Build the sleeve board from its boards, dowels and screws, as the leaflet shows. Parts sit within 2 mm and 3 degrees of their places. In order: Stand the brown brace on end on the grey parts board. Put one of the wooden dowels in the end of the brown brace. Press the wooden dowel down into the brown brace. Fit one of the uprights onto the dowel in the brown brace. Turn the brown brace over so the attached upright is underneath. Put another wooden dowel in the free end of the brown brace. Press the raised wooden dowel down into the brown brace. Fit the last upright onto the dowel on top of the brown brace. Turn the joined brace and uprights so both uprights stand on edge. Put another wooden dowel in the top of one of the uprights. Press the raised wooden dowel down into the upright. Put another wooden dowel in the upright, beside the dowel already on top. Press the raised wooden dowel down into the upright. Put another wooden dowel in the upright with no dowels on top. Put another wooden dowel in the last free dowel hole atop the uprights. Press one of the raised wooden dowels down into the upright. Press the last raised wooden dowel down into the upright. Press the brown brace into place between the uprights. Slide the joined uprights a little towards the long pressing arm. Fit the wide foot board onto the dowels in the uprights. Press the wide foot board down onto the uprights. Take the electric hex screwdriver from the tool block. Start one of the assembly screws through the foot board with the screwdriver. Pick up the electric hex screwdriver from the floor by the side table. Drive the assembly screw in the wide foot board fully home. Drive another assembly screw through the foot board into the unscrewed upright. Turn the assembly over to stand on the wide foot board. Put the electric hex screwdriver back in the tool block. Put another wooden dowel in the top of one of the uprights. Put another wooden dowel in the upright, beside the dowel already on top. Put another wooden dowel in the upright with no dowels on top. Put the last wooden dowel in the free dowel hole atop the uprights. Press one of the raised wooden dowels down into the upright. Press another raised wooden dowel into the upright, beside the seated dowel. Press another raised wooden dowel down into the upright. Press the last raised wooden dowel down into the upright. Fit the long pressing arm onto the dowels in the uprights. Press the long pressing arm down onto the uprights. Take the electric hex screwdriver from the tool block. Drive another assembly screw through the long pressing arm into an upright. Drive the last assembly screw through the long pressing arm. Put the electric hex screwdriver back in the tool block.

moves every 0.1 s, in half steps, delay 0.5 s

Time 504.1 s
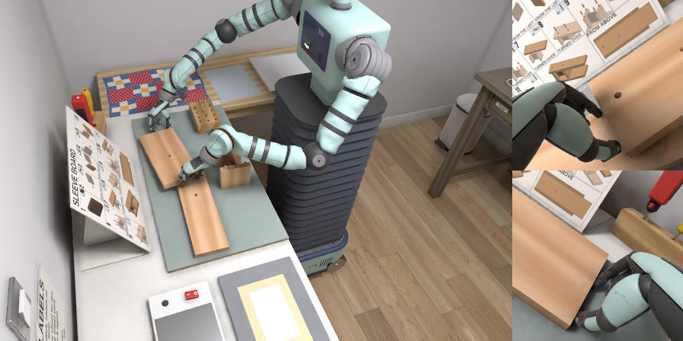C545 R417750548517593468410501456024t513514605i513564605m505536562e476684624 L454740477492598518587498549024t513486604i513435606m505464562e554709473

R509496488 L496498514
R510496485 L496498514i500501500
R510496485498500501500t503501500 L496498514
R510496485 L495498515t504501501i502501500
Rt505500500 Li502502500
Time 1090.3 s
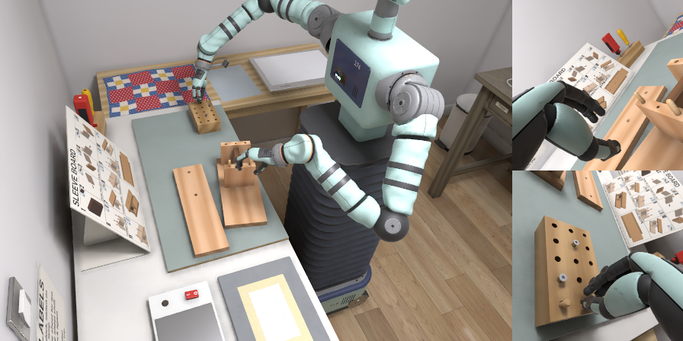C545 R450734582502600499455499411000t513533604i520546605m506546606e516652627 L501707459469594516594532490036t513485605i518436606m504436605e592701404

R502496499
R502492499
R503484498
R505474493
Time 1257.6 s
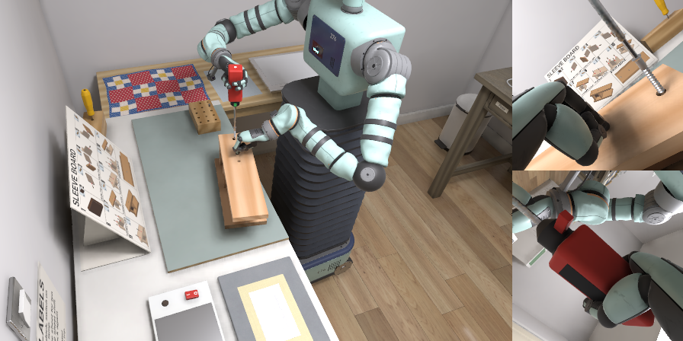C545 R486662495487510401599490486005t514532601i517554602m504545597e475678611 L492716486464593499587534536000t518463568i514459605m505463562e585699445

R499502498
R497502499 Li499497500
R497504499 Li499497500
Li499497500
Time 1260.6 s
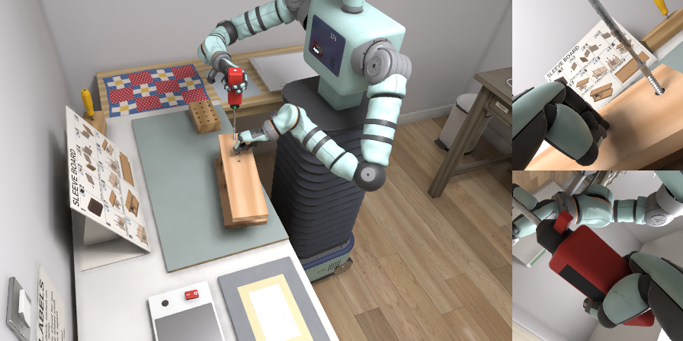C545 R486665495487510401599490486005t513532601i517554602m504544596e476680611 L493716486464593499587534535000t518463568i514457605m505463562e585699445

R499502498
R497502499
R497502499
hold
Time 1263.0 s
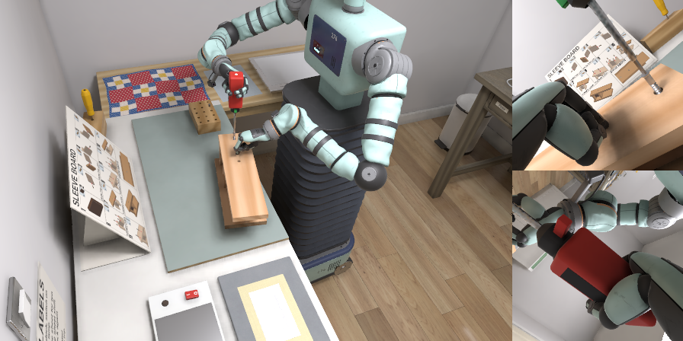C545 R487669495489512401599490487006t510533600i516554602m504549601e477681611 L493717486464593499587534535000t518463568i514456606m505463562e586699445

R495514496
R494514497
R494514497
R494514497
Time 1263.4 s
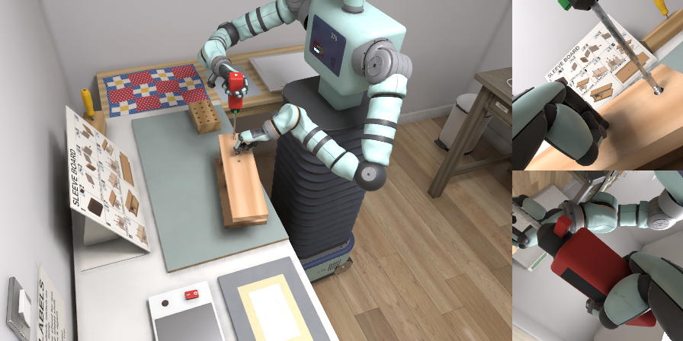C545 R487670495489511401599490488006t511533600i516554601m504549601e477682611 L493717486464593499587534535000t518463568i514456606m505463562e586699445

R494514497 Li500500499
R494514497
R494514497
R494514497
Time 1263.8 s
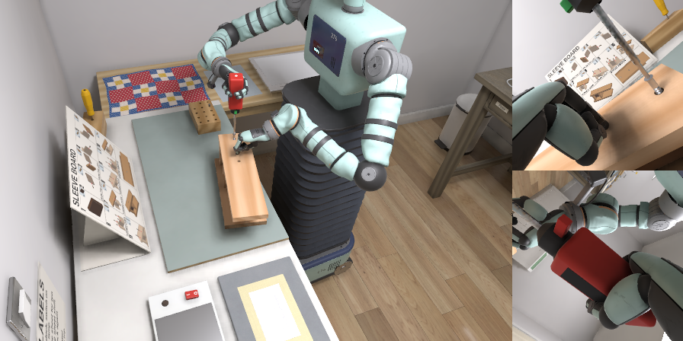C545 R487670495489511401599490488006t511533600i516554601m504549601e477682611 L493717486464593499587534535000t518463568i514456606m505463562e585699445

R494516497
hold
hold
R493516495
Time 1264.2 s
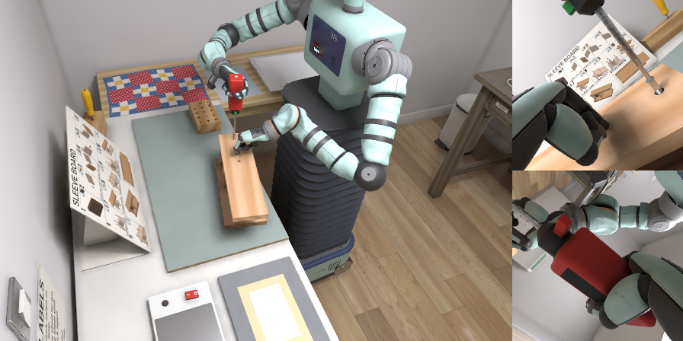C545 R487671495490511401599490488006t511533600i516554601m504549601e477682611 L493717486464593499587534535000t518463568i514457605m505463562e585699445

hold
R492514498
R492516498
hold
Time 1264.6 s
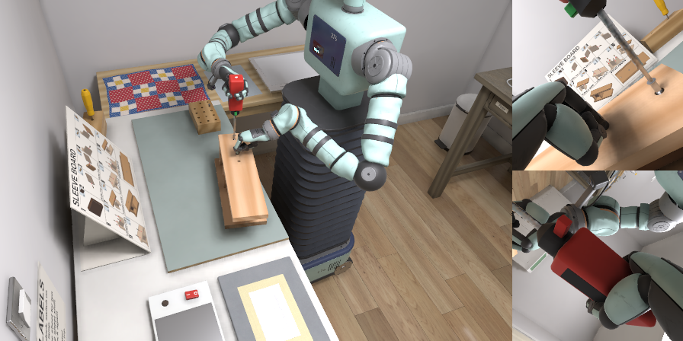C545 R487671495490511401599490489006t511533600i516554601m504549601e478683611 L493717486464593499587534535000t518463568i514457605m505463562e585699445

R494514497 Li500500499
R494514497
R494516497
hold
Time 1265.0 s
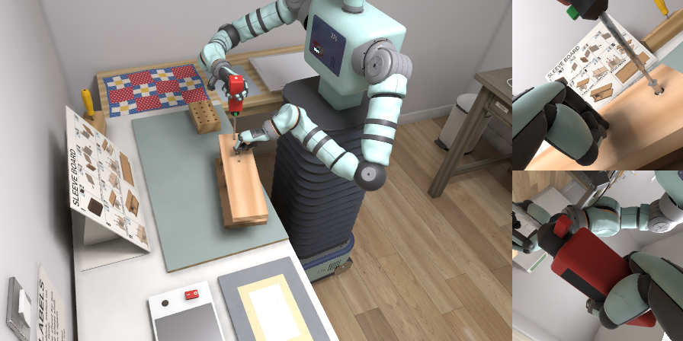C545 R487672495490511401599490489006t510533600i516554601m504549601e478683610 L493717486464593499587534535000t518463568i514457605m505463562e585699445

hold
R492516498
hold
hold
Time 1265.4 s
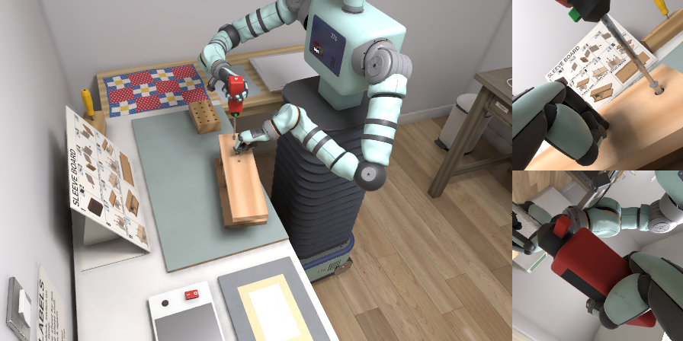C545 R487673495490511401599490489006t510533600i516554601m504549601e478683610 L493717486464593499587534535000t518463568i514457605m505463562e585699445

R494516497 Li500501499
hold
hold
R492514498
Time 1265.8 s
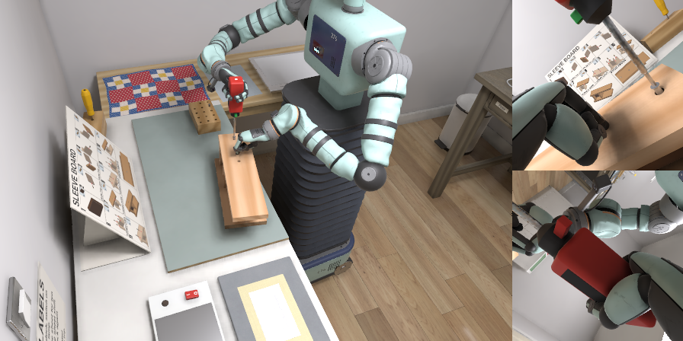C545 R487673495490511401599490489006t510533600i516554601m504549601e478684611 L493717486464593499587534535000t518463568i514457605m505463562e585699445

R492516498
hold
hold
R493516495
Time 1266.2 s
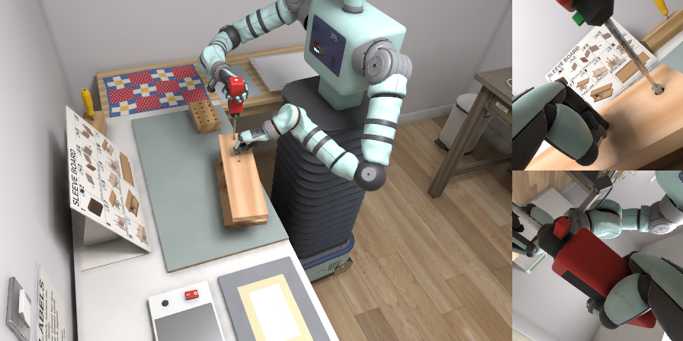C545 R487674495491511401599490489005t510534600i516554601m504549601e479684610 L493717486464593499587534535000t518463568i514457605m505463562e585699445

hold
R492516498
hold
R492516498
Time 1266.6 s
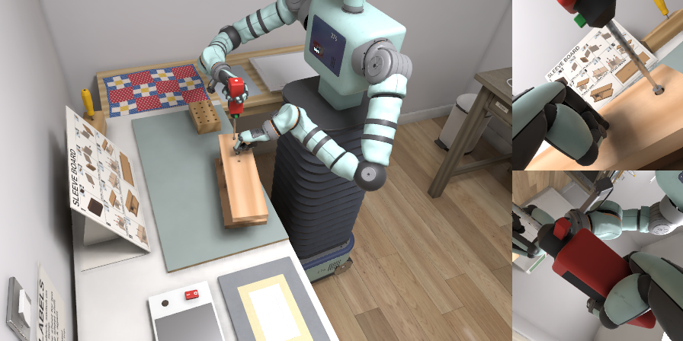C545 R487674495491511401599489490005t510534599i516554601m504549601e479685610 L493717486464593499587534535000t518463568i514457605m505463562e585699445

hold
R492516498
hold
R491516496
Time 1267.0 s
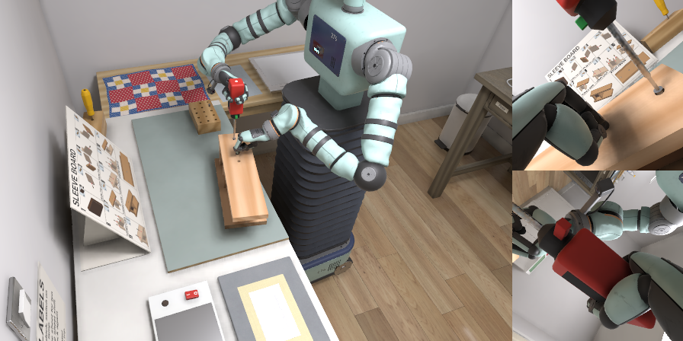C545 R487675495491511401599489490006t510534599i516555601m504550601e479685610 L493717486464593499587534535000t518463568i514457605m505463562e585699445

R491516496
R490516499
R490516499
hold
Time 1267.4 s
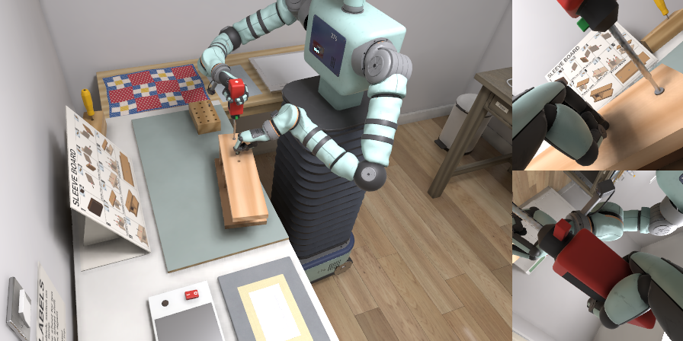C545 R487676495491511401599489490005t510534599i516555601m504550601e479685610 L493717486464593499587534535000t518463568i514457605m505463562e585699445

R491516496 Li500501499
hold
R492518498
hold
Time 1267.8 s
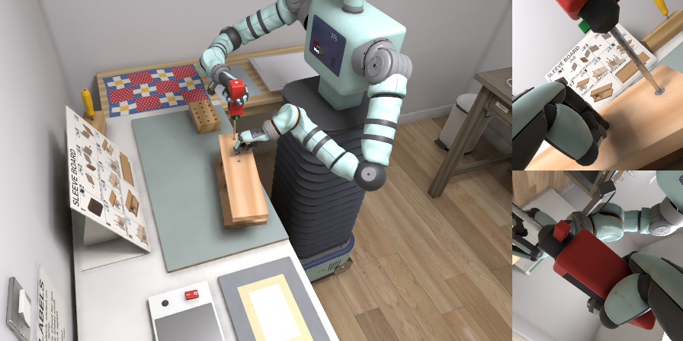C545 R487676495492511401599489491006t510534599i516555601m504550601e479686610 L493717486464593499587534535000t518463568i514457605m505463562e585699445

hold
R489518497
hold
hold
hold
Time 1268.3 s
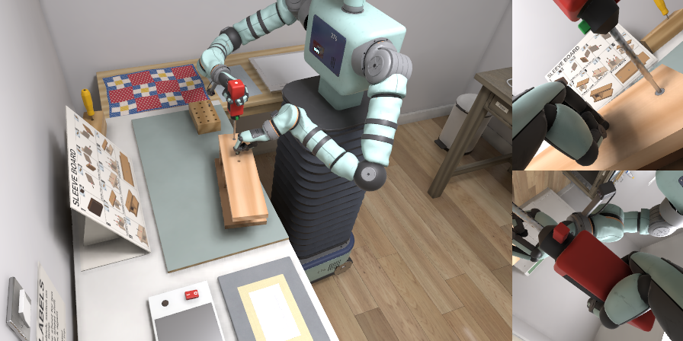C545 R488676495493511401599489491006t509534599i516555601m504551601e479685610 L493717486464593499587534535000t518463568i514457605m505463562e585699445

R491516496
R491512496
R492506498
R490500499
R492496498 Li500501499
R495490499t506526484i501481495m500497499
R496484500
R497480499
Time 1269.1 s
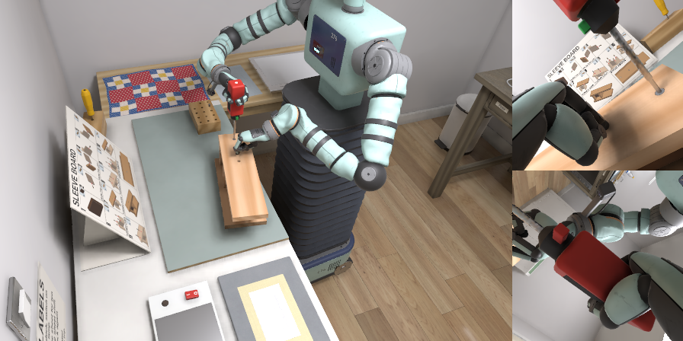C545 R487676495492512401599489491006t510534599i516555601m504551601e479685610 L493717486464593499587534535000t518463568i514457605m505463562e585699445

R497476499 L502520499i499498500
R498470501t503526483 L502520499
R501482502 Li499497500
R499490498 Li499497500
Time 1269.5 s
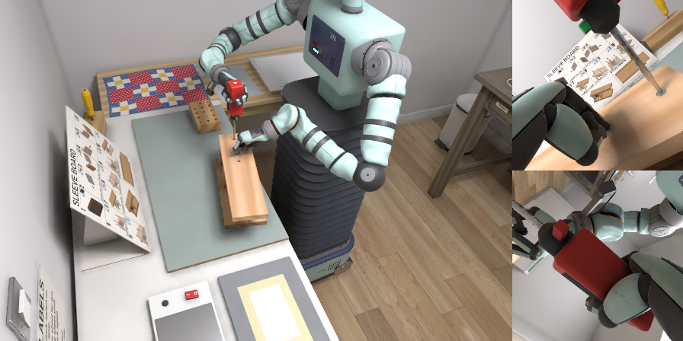C545 R487675495492509401599489491006t514534600i518555602m504550601e480686610 L492716486464593499587534535000t518463568i514459605m505463562e585699445

R496492498 Li499497500
R496494498
R497496499
Li499497500
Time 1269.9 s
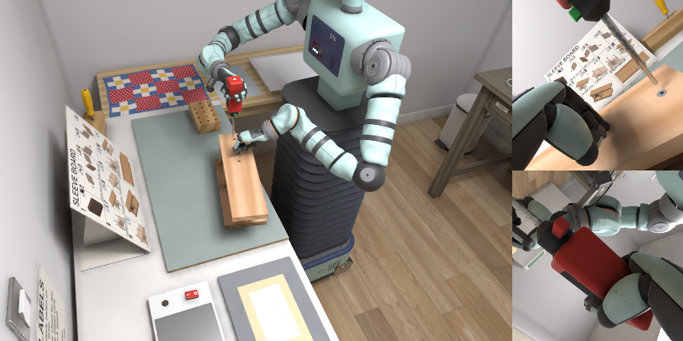C545 R487670495489509401599490488006t514533600i518554602m504549601e478683611 L493717486464593499587534535000t518463568i514459605m505463562e585699445

R499498498 Li499496500
hold
hold
R498496501 L498518497
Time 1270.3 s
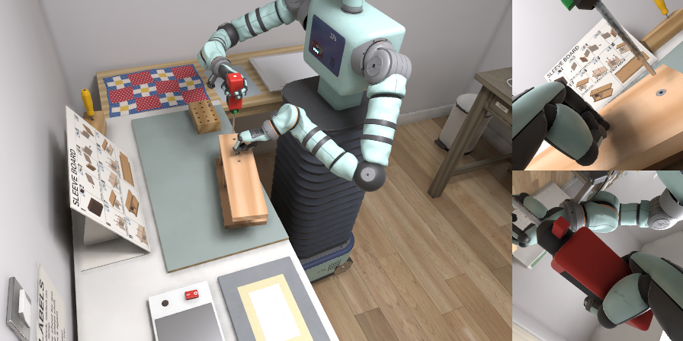C545 R486669495488510401599490487006t514533600i518554602m504549601e477682611 L493717486464593499587534535000t518463568i514458605m505463562e585699445

R496496505 L496514498
R493494509 L495508496i499496500
R492492514499502498500t505527483 L495498496
R490490522499504498500 L495484496i499494501
R489486529500504500500 L496470498i499493501
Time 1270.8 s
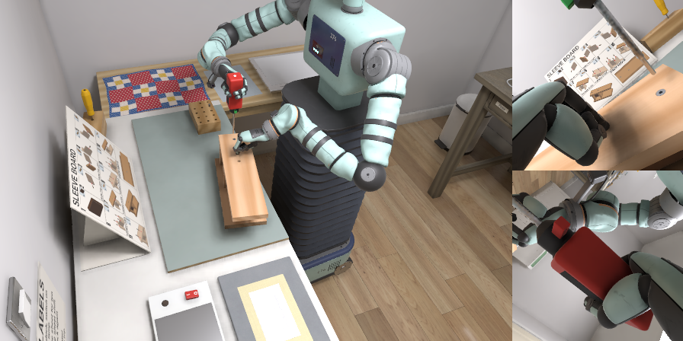C545 R486669495488510401599490487006t514533600i518554602m504549601e477682611 L493717486464593499587534535000t518463568i514458605m505463562e585699445

R491486536500504500500 L498456501i500499500
R489490541499506498500 L496452505500504500500i500502500
R486496543499508498500 L485458511498510497500e462476487
R485502541500508500500 L475466517496516493500
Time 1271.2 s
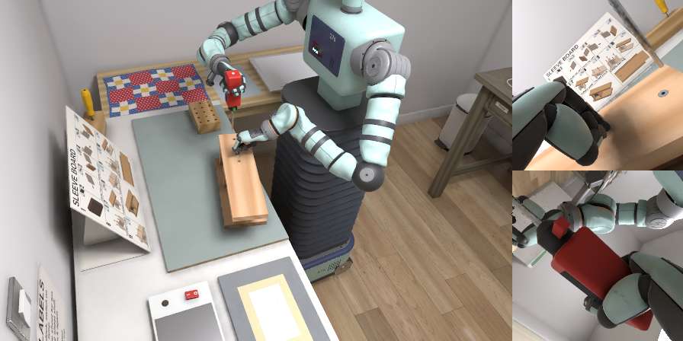C545 R484668498486510401598489485006t515533600i518554602m504549601e477682615 L491715485465594499588532536000t518463568i514459605m505463562e584699445

R485506541500510500500 L473480521496520493500
R486508543500512500500 L474490522496522493500
R488510542500510500500 L475494524496524493500
R488508542500510500500 L475494524496524493500
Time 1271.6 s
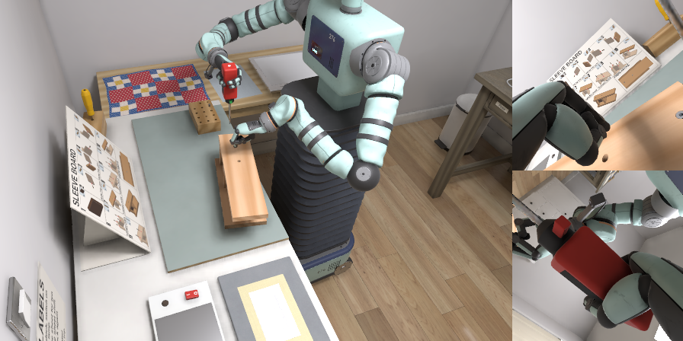C545 R480667507481509402597488480006t515533600i518554602m504549601e479681623 L489706486467594500589532532000t518463568i514460605m505463562e579696443

R488508542502510499500 L475494524496524493500
R487508540502510499500 L475496524495524491500
R485508541500512500500 L474496522495522491500
R485510541500512500500 L475494524496522493500
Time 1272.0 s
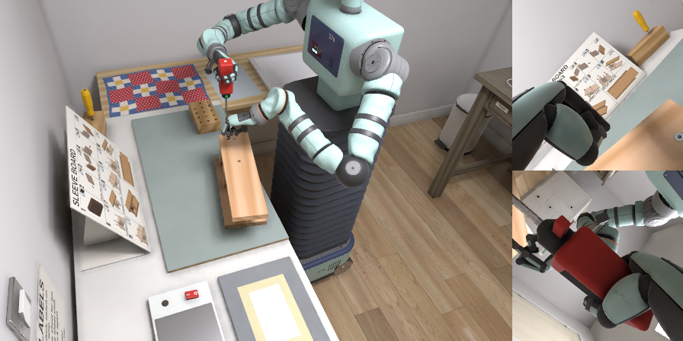C545 R476669516474509404595488473006t515533600i518554602m504549601e483682633 L483704491472596502595527516000t518463568i514460605m505463562e570691442

R485510541501510502500 L476494523498524492500
R485508541501510502500 L476492523498524492500
R486508539500510500500 L476494523496524493500
R487510538500512500500 L476496523496524493500
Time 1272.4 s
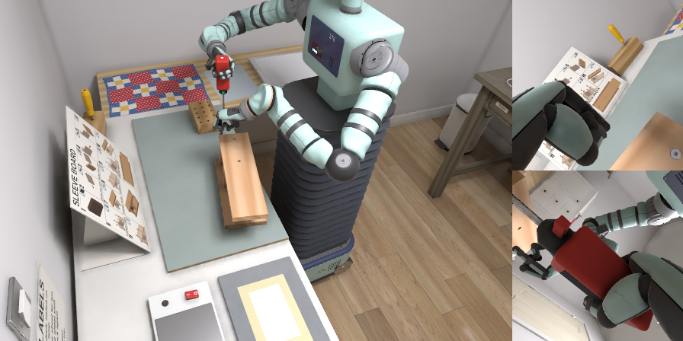C545 R472671526466510407593488465006t515533600i518554602m504549601e488682643 L477704497479598502598521497000t518463568i514460605m505463562e562685442

R488510539500512500500 L475496524496522493500
R487508540500510500500 L476496526496522493500
R487508540500510500500 L476496526496524493500
R486508539502512499500 L475494524496524493500
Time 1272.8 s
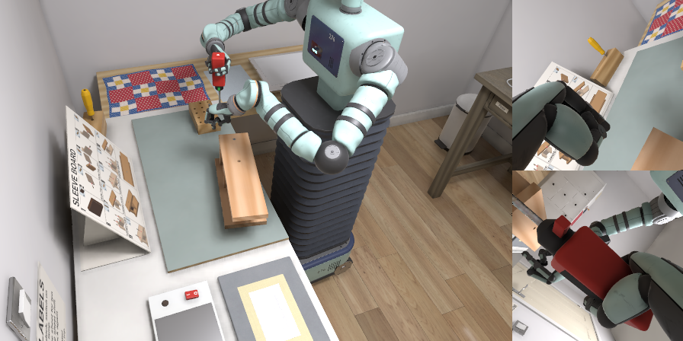C545 R467675536457509410589488456006t515533600i518554602m504549601e495682650 L471703503487599502596514476000t518463568i514460605m505463562e554680444

R486510539502512499500 L476494523496522493500
R487510540500512500500 L477498525496522493500
R487510540500512500500 L476502530496522493500
R486510539500510500500 L477504539496522493500
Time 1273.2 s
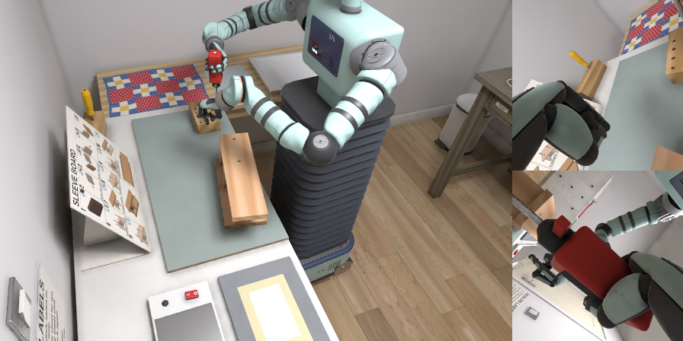C545 R463677546450509414585488449006t515533600i518554602m504549601e502683657 L465703509493600501591507459000t518463568i514460605m505463562e546675448

R487510538500510500500 L479508543496520493500
R487512538500510500500 L481514543496520493500
R488516535500510500500 L484516544497518495500
R490520531500510500500 L482514545497516495500
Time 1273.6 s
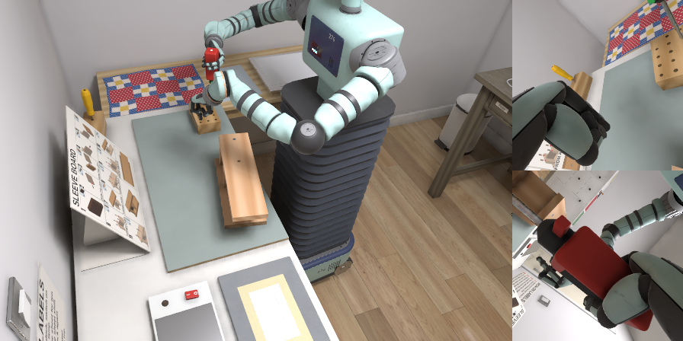C545 R460680554443510418581488442006t515533600i518554602m504549601e509683662 L460704514498600499584501446000t518463568i514460605m505463562e538671454

R494522525 L484516544497516495500
R495520519502504499500 L485514541496516498500
R496516514502504499500 L488512535496514498500
R499514510 L492510530498510497500
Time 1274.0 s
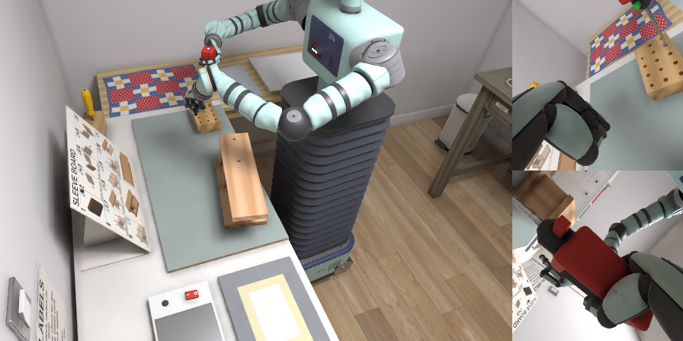C545 R456684563437509423576488437006t515533600i518554602m504549601e515684665 L455707524504600495574494433000t518463568i514460605m505463562e530670465

R500508504500502500500 L493506523499508498500
R503502501 L494504517500506500500
L498502513500504500500
R504496500 L501498506
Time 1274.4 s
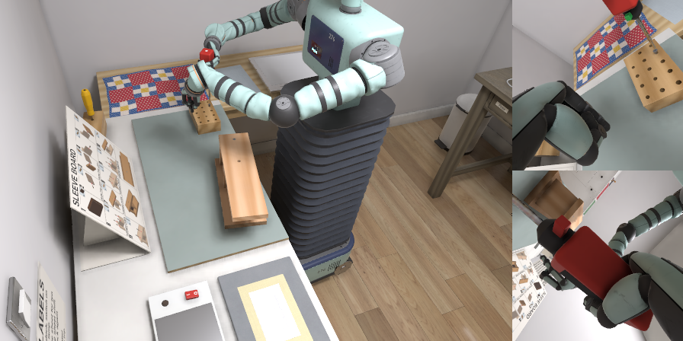C545 R454689568434509425574488434006t515533600i518554602m504549601e519687666 L451711533507599492565489425000t518463568i514460605m505463562e524668478

L503496501498502501500
hold
Rt505527483m500499500
hold
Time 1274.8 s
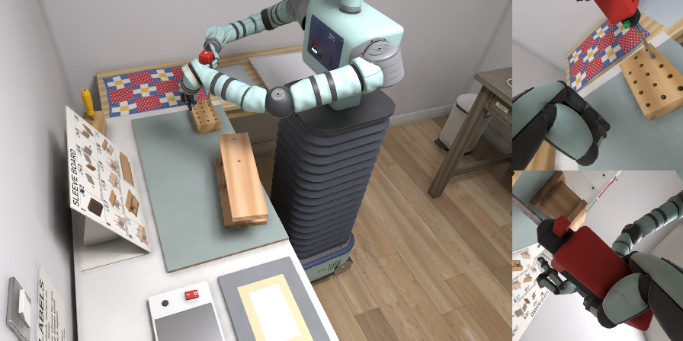C545 R453691569434509426573488433006t515533600i518554602m504549601e520688665 L449713538509599491561488422000t518463568i514460605m505463562e522668485

hold
hold
hold
R506494499 L505498497
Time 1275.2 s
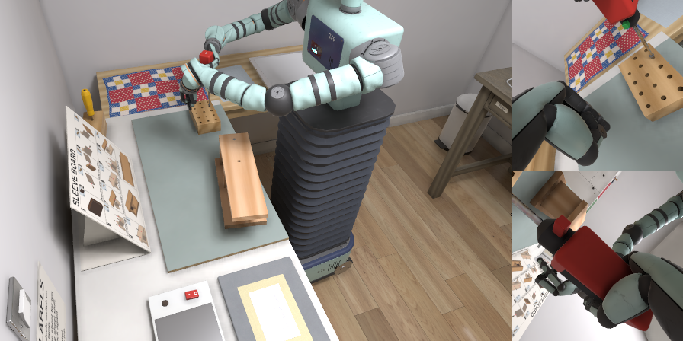C545 R453691569434509426573488433006t515533600i518554602m504549601e520688665 L449713538508599490560487421000t518463568i514460605m505463562e522667485

R509494499
L505496497
hold
hold
hold
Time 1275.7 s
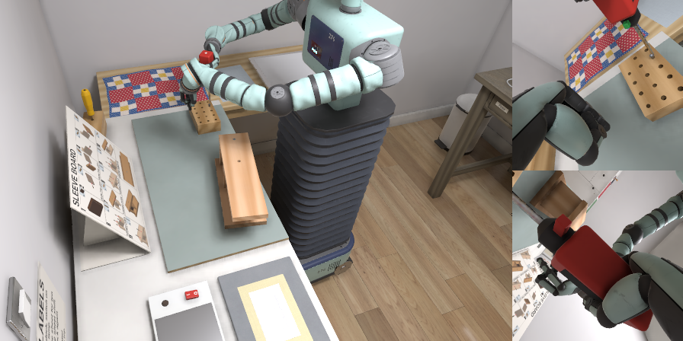C545 R454691569434509426573488433006t516533600i518554602m504549601e520688666 L449713538508599490561487421000t518463568i514460605m505463562e522667485

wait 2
R503496501501500502500
hold
R504496500501500502500
hold
R502496499501500502500
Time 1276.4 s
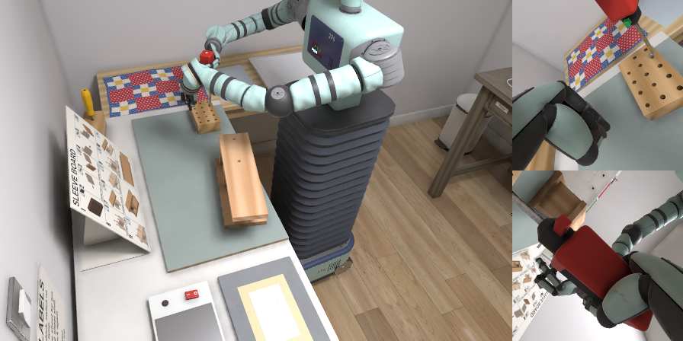C545 R454691569434509426573488433006t516533600i518554602m504549601e520687666 L449713538508599490561487421000t518463568i514460605m505463562e522667485

R501496502499500503500
hold
hold
hold
hold
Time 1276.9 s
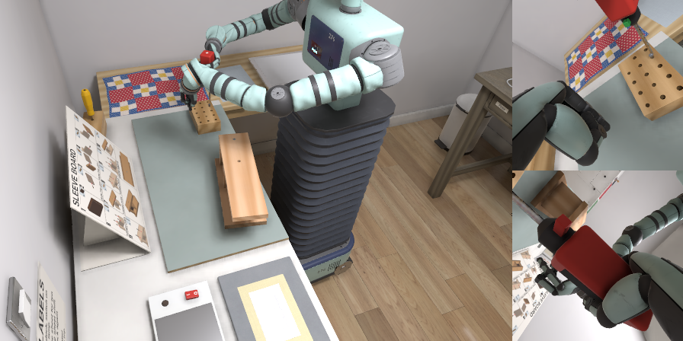C545 R454691569433508426573490433006t516533600i518554602m504549601e521688666 L449713538508599490561487421000t518463568i514460605m505463562e522667485

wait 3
R503496498
R503498498
hold
R504498500
R504500500
R503500498
R503500498
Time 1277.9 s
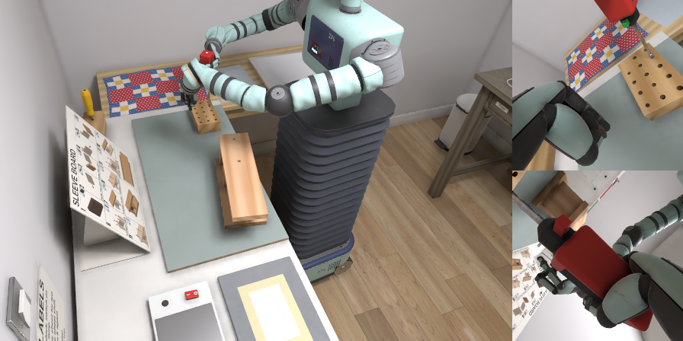C545 R454691570433507426574490433006t516533600i518554602m504549601e521688665 L449713538508599490561487421000t518463568i514460605m505463562e522667485

hold
R502500499
R502502499
hold
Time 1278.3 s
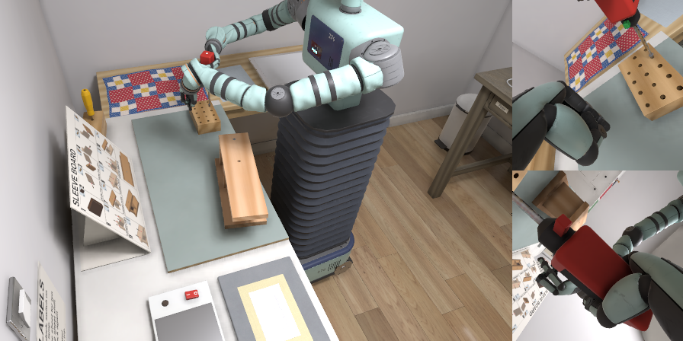C545 R454692570433507426574490433006t516533600i518554602m504549601e521689665 L449713538508599490561487421000t518463568i514460605m505463562e522667485

R503502501
R502504499
hold
R504500500501500502500
